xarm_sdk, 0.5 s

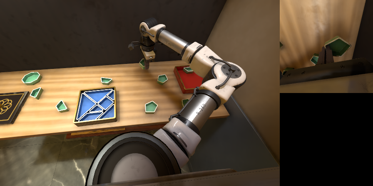R 769 -102 84, 0 0 -100, 99 16 0, 2. Base. Head -6 54. Camera 243 -8 548, 59 -6 -81, -10 -99 0
arm.set_servo_cartesian([769.3, -102.2, 84.1, 179.9, -0.1, 99.4])
arm.set_gripper_position(19)
base.move(0.0, 0.0, 0.0)
head.move(-6.0, 54.0)

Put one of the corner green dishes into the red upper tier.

arm.set_servo_cartesian([752.3, -220.3, 82.5, 180.2, -0.4, 116.4])
arm.set_gripper_position(2)
